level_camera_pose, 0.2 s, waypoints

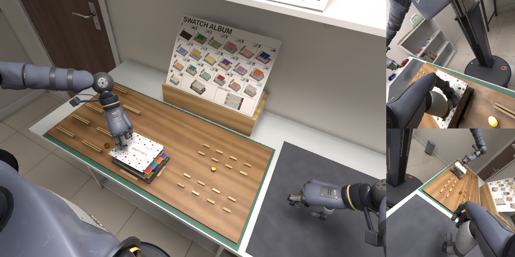R 347 632 233, 0 100 0, -88 0 48, 17, tips 17 24 107, 17 69 107, 6 43 74, -10 40 66, -21 39 60. L -249 657 489, 0 100 -1, -49 1 87, 0, tips 18 -39 122, 22 -49 122, 6 -58 124, -10 -42 56, -22 -41 51. Base. Camera 748, 3 76 65, 100 -3 0
R587658308500600500412500548017t500500500i500500500m500500500r500500500l500500500 L438664372500600499451501587000t500500500i500500500m500500500r500500500l500500500 B500500500

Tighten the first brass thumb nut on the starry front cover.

Rt500499500m500500499r500500499l500500499 L439664373500600500470500595000t496477490i499506497m499514494
